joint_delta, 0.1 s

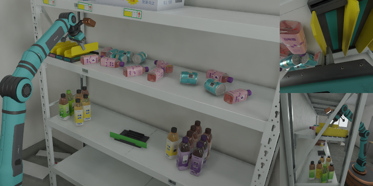R joints -5 11 55 -9 84 19, 819 31 586, 49 -11 -86, 25 97 2, 3. Base. Camera -661 -961 1043, 85 33 -40, 38 -92 5

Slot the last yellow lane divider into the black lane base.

R503502509505492474497 B500500500
